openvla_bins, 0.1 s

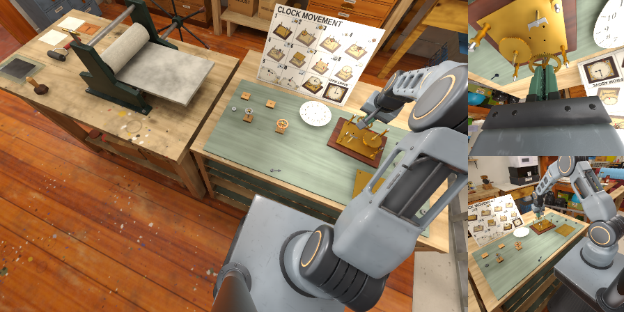R 487 -137 730, 14 27 95, -77 -58 28, 5. Base. Camera 729, 0 -44 -90

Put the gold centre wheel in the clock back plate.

131 135 130 129 129 131 1 128 128 128
